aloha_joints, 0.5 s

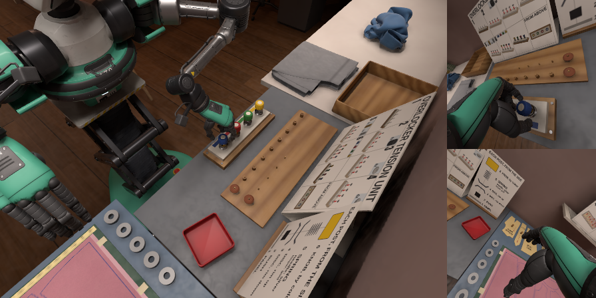R joints 89 75 -47 123 -100 94 -137, 452 -281 1121, 0 0 -100, 100 0 0, 96, tips 15 -12 123, 21 106 124, 4 106 125, -13 107 122, -28 104 102. L joints 94 43 -96 124 50 -101 115, 455 126 894, 0 0 -100, -82 -57 0, 26, tips 15 -19 124, 15 -76 126, 6 -43 74, -10 -41 66, -21 -39 60. Torso joints 228. Base. Camera 793 -237 1525, -39 43 -81, 76 65 -3
[1.647, 0.746, -1.679, 2.162, 0.867, -1.760, 2.009, 0.27, 0.015, -0.019, 0.124, 0.015, -0.076, 0.126, 0.006, -0.043, 0.074, -0.010, -0.041, 0.066, -0.021, -0.039, 0.060, 1.546, 1.312, -0.820, 2.143, -1.754, 1.634, -2.391, 1.00, 0.015, -0.012, 0.123, 0.021, 0.106, 0.124, 0.004, 0.106, 0.125, -0.013, 0.107, 0.122, -0.028, 0.104, 0.102, 0.228, 0.000, 0.000, 0.000]

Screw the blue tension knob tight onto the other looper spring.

[1.645, 0.763, -1.681, 2.161, 0.856, -1.745, 1.997, 0.19, 0.015, -0.024, 0.124, 0.015, -0.070, 0.126, 0.006, -0.043, 0.074, -0.010, -0.041, 0.066, -0.021, -0.039, 0.060, 1.546, 1.312, -0.820, 2.143, -1.753, 1.634, -2.391, 1.00, 0.015, -0.012, 0.123, 0.021, 0.106, 0.124, 0.004, 0.106, 0.125, -0.013, 0.107, 0.122, -0.028, 0.104, 0.102, 0.228, 0.000, 0.000, 0.000]
